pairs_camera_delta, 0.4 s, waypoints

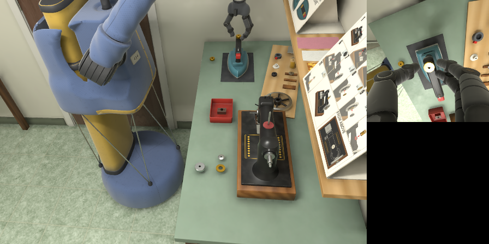R 282 -455 1654, 9 71 70, 87 28 -40, 38, tips 0 -31 176, 15 30 178, -15 30 178. Base. Camera 1801, -9 -71 -70

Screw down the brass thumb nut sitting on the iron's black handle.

position x=+0 y=+2 z=+2 rotation rx=-1.2 ry=-8.8 rz=-8.7 grip=-1 thumb thumb_x=+0 thumb_y=+1 thumb_z=+0 index index_x=+0 index_y=+0 index_z=+0 middle middle_x=+0 middle_y=+0 middle_z=+0 | base forward=+0 left=+0 turn_left=+0.0
